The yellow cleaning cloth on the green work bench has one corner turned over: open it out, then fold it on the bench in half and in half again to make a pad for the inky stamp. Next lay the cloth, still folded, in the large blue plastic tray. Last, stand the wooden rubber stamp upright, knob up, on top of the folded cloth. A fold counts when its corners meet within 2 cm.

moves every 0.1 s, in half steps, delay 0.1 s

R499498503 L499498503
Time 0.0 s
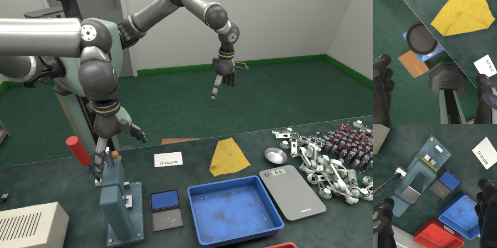C541 R451613351500600500555500584126t500425645i523574647m500574647r477574647e377537362 L536623449499600500445499417126t500576645i523426647m500426647r477426647e490541508

Li500498499r500498499
Li500490495r500490495
L496500502i500486493r500486493
Li500480489r500480489
Li500485491r500485491
L499498503i500487491r500487491
Li500491492r500491492
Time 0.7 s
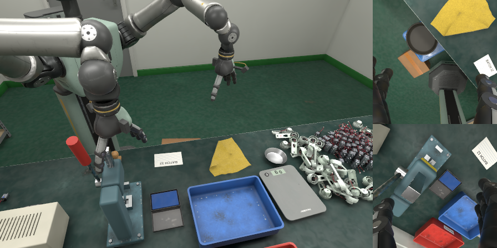C541 R451613351500600500555500584126t500425645i523574647m500574647r477574647e377537362 L536623449499600500445499417126t500576645i523407637m500426647r477407637e490541508

hold
Li500496497r500496497
Ri500503499r500503499
Ri500511495r500511495
Ri500517491r500517491
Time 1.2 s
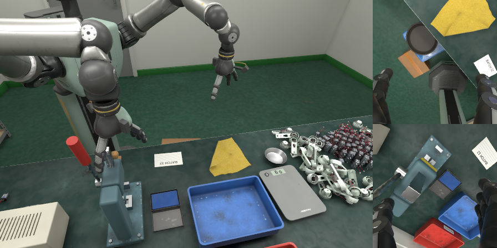C541 R451613351500600500555500584126t500425645i523574647m500574647r477574647e377537362 L536623449499600500445499417126t500576645i523397629m500426647r477397629e490541508

Ri500521487r500521487
Ri500517489r500517489
Ri500512492r500512492
Ri500507494r500507494
Ri500504496r500504496
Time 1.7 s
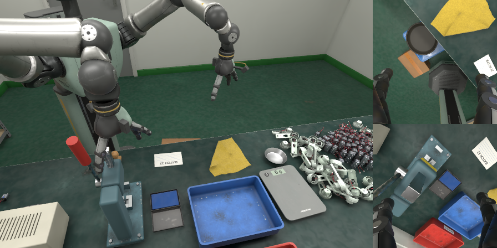C541 R451613351500600500555500584126t500424645i523599633m500574647r477599633e377537362 L536623449499600500445499417126t500576645i523397629m500426647r477397629e490541508

hold
R496496502 L498496501
R496488502e506492500 L498488501e501494493
R498478501e506480500 L497478503e502482495
R499468503e507470501 L497468503e502472495
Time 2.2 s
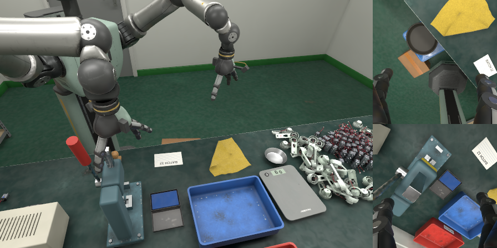C541 R451612351500600500555500584126t500424645i523602629m500574647r477602629e377537362 L536622449499600500445499417126t500576645i523397629m500426647r477397629e490540508

R497460503e507464501 L497460503e500466494
R499452503e508460503 L499454503e498460490
R499446503e509456505 L498446501e495458489
R496452502e509456505 L498450501e498460490
R496456502e507458501 L496456502e501462493
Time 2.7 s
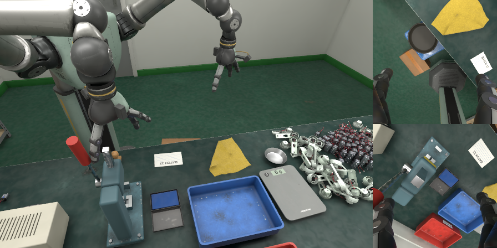C541 R451600351500600500555500584126t500425645i523602629m500574647r477602629e377526362 L536610449499600500445499417126t500576645i523397629m500426647r477397629e490529508

R496456502e507460501 L497458503e501462493
R498454501t500498499e508458503 L499454503e499460492
R499460503e510462502 L499458503e501464491
R499460503e509462501 L496460502e501464491
R499460503e507462501 L498460501e501464493
